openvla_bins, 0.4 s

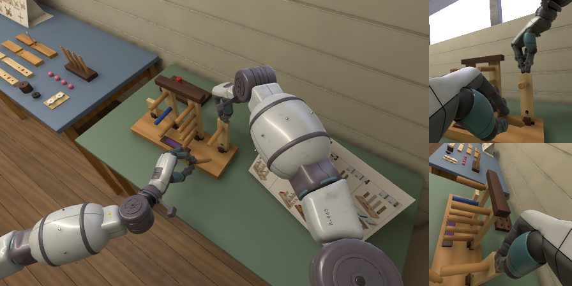R 32 -92 843, 1 59 81, -46 -71 53, 0, tips 19 51 153, 25 63 155, 9 56 78. L -85 72 850, 57 -5 82, 11 99 -2, 5, tips 21 -44 152, 34 -66 154, 8 -73 154. Base. Camera 1637, -3 -59 -81

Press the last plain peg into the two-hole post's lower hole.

128 128 128 128 128 128 0 128 128 128 128 128 128 128 128 128 139 133 137 118 142 72 0 128 128 128 128 128 128 128 128 128 128 128 128
